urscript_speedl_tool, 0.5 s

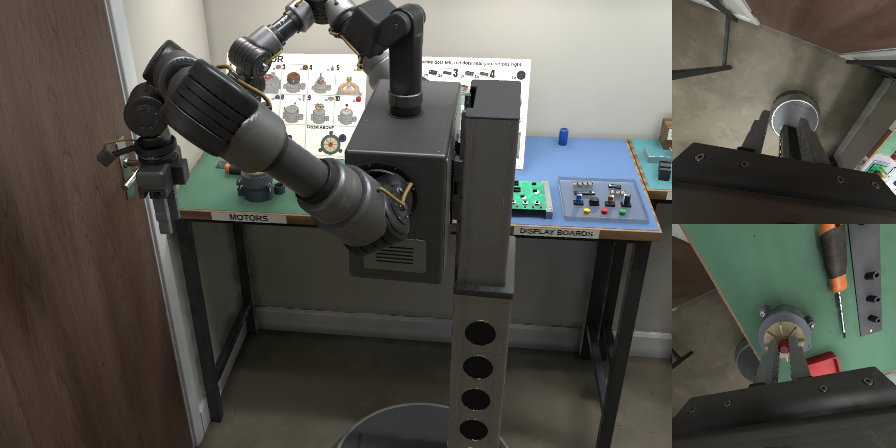R -251 858 1774, 0 100 0, 30 0 95, 15. L -322 660 1140, 0 100 0, 9 0 100, 39. Base. Camera 962, -2 51 86, 100 4 0

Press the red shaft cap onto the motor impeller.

speedl(in_tool([0.000, -0.002, -0.005, 0.00, 0.00, 0.00]), a=5) # right
rq_move(186) # right
speedl(in_tool([0.000, 0.000, 0.000, 0.00, 0.00, 0.00]), a=5) # left
rq_move(164) # left
set_base([0.000, 0.000, 0.000])
